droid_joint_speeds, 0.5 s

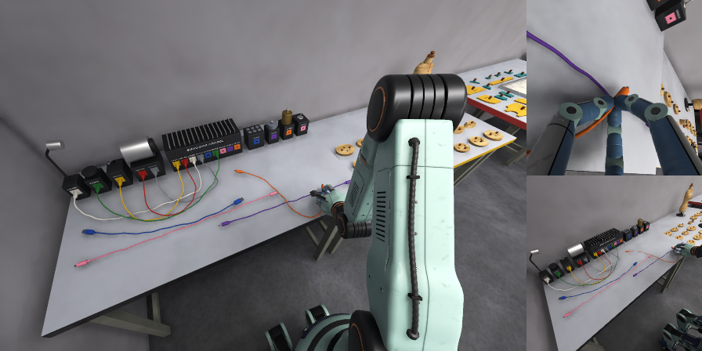R joints 31 38 141 -14 -65 63, 413 -223 29, 80 -27 -54, -3 -91 42, 2, tips 0 -9 147, 7 4 147, -8 5 147. Torso joints 255. Base. Camera 47 181 681, 62 -24 -75, -37 -93 0

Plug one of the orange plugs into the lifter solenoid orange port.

[0.00, 0.02, 0.04, 0.01, -0.19, -0.03, 1.00, 0.000, -0.001, 0.000, -0.002, 0.000, 0.000, 0.000, 0.000, 0.000, 0.000, 0.000, 0.000, 0.000]
